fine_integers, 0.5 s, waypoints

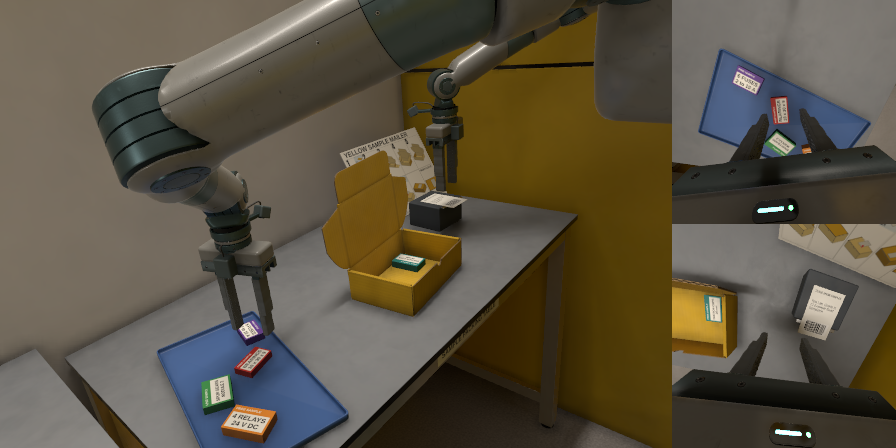R 640 -258 162, 0 -1 -100, 23 -97 1, 61. L 573 410 94, -1 0 -100, -90 -44 1, 58. Base. Camera -135 725 584, 74 -56 -38, -64 -76 -12
64043,-25809,16228,31140,3578,24,6072,57257,41046,9371,26604,-16596,-101,5819,0,0,0

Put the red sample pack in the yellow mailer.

64030,-25872,16234,31174,3676,-49,6072,57515,42372,9134,26287,-17182,-86,5819,-7,15,5
